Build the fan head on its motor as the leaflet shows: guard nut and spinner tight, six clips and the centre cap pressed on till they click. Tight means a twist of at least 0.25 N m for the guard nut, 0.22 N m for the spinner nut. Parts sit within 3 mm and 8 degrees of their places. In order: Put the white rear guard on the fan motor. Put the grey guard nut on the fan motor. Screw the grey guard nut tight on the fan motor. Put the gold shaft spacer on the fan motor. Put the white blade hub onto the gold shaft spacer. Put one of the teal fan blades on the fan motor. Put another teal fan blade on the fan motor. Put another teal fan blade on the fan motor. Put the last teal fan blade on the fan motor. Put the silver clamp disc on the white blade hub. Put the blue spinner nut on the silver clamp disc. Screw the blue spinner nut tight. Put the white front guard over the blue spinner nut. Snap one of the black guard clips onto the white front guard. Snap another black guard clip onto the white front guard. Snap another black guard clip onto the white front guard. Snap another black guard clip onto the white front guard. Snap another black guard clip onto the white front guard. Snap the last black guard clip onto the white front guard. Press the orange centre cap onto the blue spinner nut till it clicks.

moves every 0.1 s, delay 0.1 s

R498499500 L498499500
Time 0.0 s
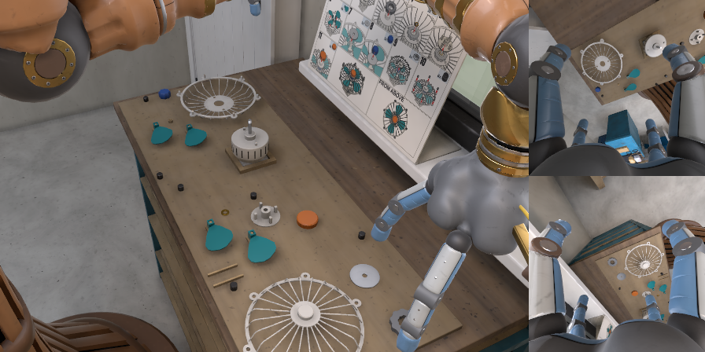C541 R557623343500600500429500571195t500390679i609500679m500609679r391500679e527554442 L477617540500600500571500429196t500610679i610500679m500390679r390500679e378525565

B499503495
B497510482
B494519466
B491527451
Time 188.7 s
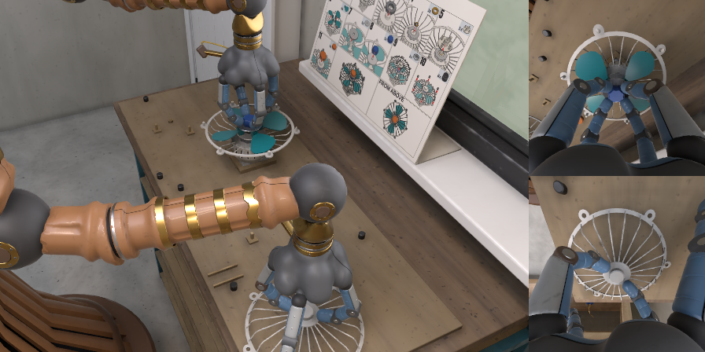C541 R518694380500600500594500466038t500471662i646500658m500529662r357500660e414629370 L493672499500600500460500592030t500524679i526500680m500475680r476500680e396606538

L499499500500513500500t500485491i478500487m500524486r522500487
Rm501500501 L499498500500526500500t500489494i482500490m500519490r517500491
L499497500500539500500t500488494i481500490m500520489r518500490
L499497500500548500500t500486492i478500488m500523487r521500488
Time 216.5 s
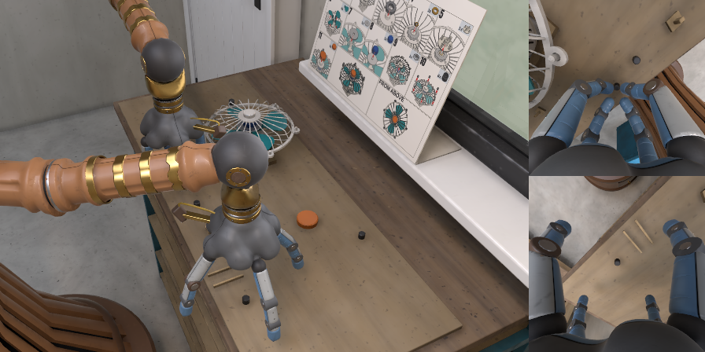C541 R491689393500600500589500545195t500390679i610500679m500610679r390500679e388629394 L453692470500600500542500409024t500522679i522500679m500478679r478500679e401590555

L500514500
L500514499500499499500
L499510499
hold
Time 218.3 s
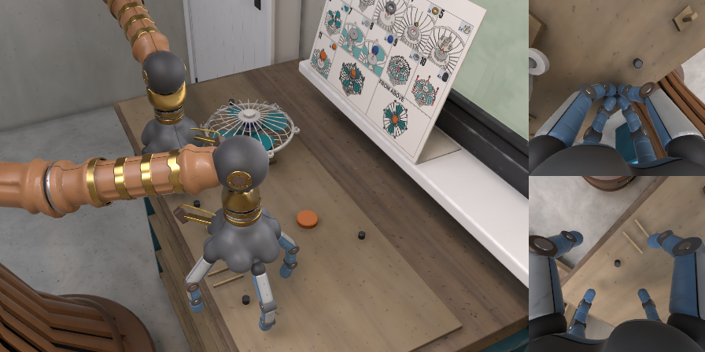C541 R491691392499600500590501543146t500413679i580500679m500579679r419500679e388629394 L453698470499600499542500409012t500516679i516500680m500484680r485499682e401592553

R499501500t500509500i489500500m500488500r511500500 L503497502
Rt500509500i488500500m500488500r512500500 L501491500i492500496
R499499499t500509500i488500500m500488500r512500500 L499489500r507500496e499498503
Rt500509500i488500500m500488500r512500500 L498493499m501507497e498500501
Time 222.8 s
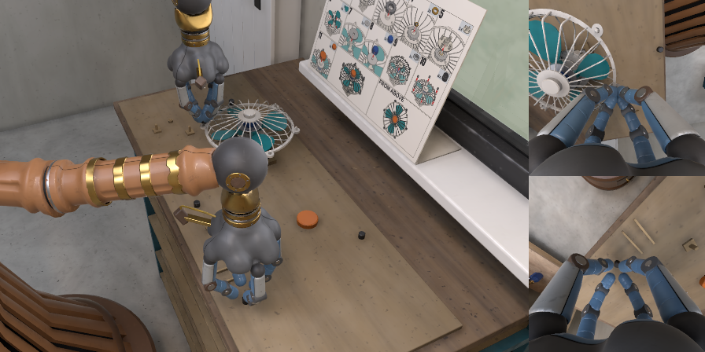C541 R492692393500600500591500542021t500478677i518500677m500518677r482500677e387629395 L466671502500600500441500420003t500512680i511500680m500489681r489500680e409553574

L499498500500485500500t500509500m500490499r491500500
L499499499500479500500t500505500i507500501r493500501
L499499499500475500500
L500499500500474500500
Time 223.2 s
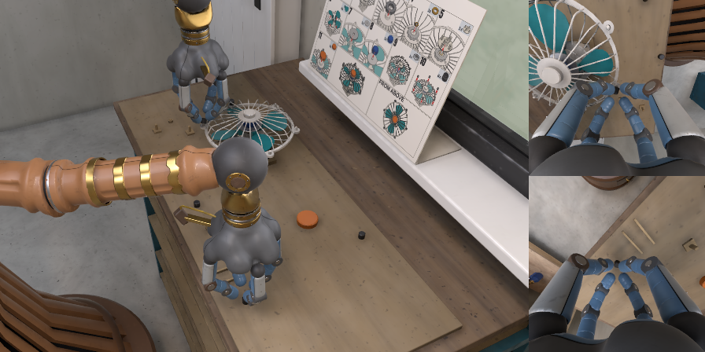C541 R492692393500600500591500542021t500478677i518500677m500518677r482500677e387629395 L466671502500600500459500409023t500522679i520500678m500479679r480500679e407556575

L500499499500478499500e491515499
L499499499501488499500
hold
L500499499500500500500
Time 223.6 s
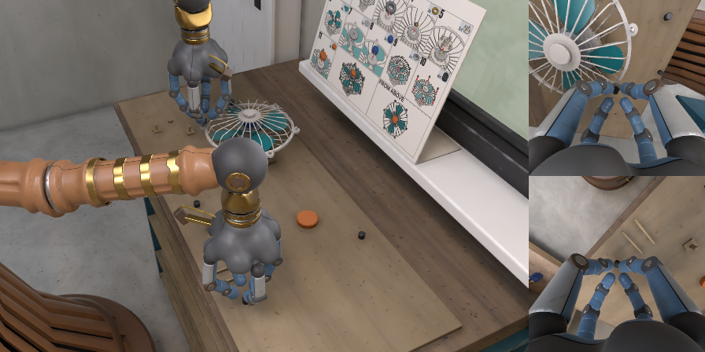C541 R492692393500600500591500542021t500478677i518500677m500518677r482500677e387629395 L466671502500600500488500401024t500522679i521501679m500478679r478500679e403561575

hold
hold
L494497500500488500500t500503500i504499500m500497500r496500500
L489495501500474500500t500509500i510499500m500491500r491500500
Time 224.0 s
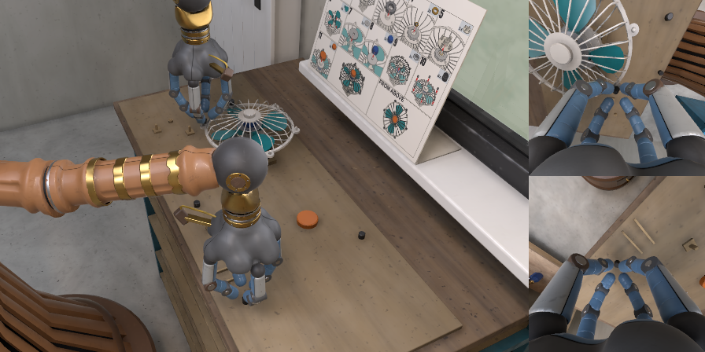C541 R492692393500600500591500542021t500478677i518500677m500518677r482500677e387629395 L466670502500600500489500401024t500522679i521501679m500478679r478500679e403561575

L488497502500464500500t500509500i510500500m500490500r490500500e478521502
L490500502500460500500t500507500e477526498
L493504501501465500500e482524496
L497505500501474500500
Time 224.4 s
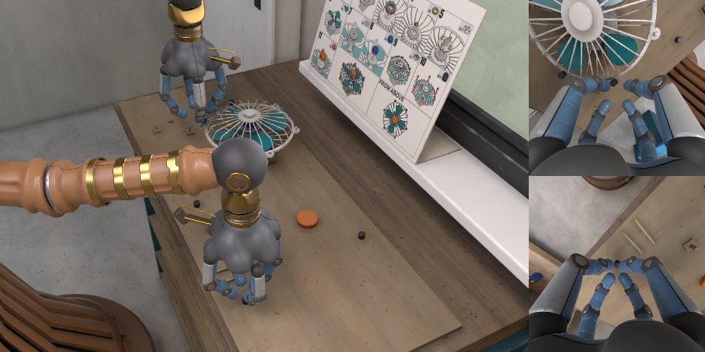C541 R491692393500600500591500542021t500478677i518500677m500518677r482500677e387629395 L462670503500600500538500407042t500531679i530500679m500470679r469500679e394569576

L498506499500486500500
L499506499500495500500
L499507499
L499507499
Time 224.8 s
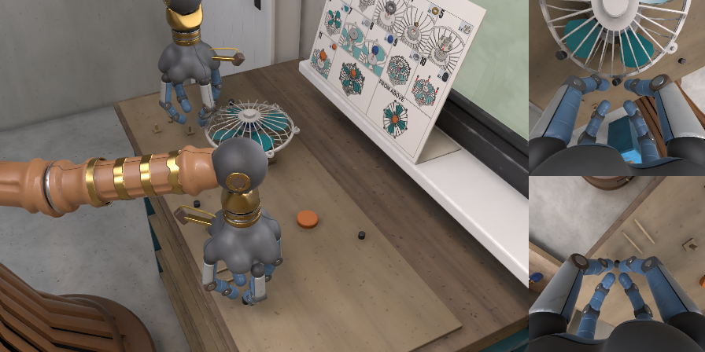C541 R492692393500600500591500542021t500478677i518500677m500518677r482500677e387629395 L461672503500600500560500420044t500532679i532500679m500468679r468500679e390575575

L499507499
L499506499
L499504499
hold
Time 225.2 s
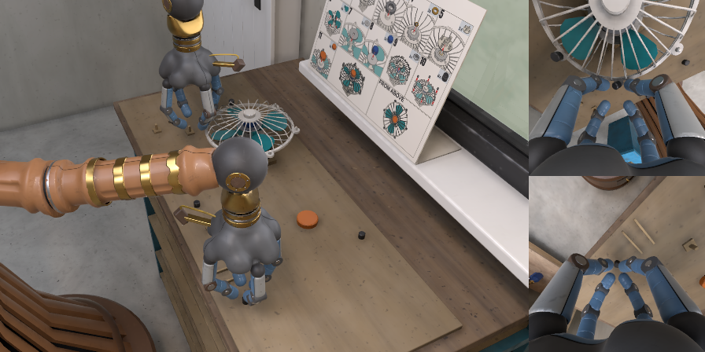C541 R492692393500600500591500542021t500478677i518500677m500518677r482500677e387629395 L461676503500600500560500420044t500532679i532500679m500468679r468500679e391576574

hold
L499500498
L498500497
L498500496
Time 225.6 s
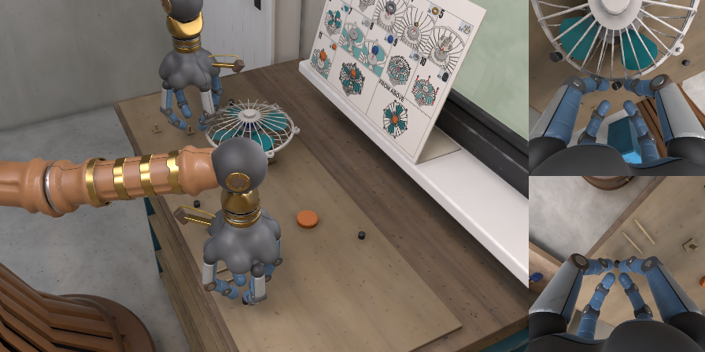C541 R492692393500600500591500542021t500478677i518500677m500518677r482500677e387629395 L461676503500600500560500420044t500531679i531500679m500468679r468500679e390576574

L499499496
L499498497
L499498497
L500498497
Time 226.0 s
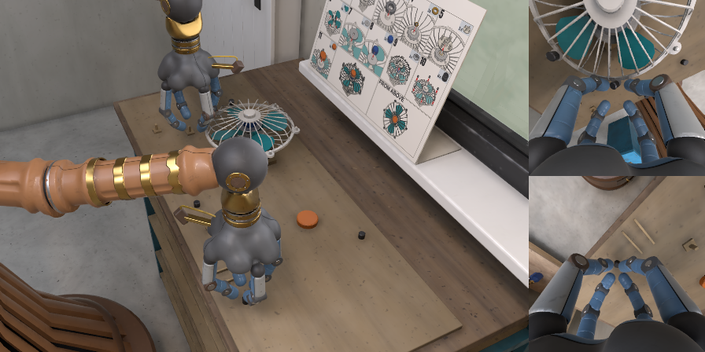C541 R492692393500600500591500542021t500478677i518500677m500518677r482500677e387629395 L460676502500600500560500420044t500532679i531500679m500468679r468500679e391576573

L500498497
hold
hold
L499499499
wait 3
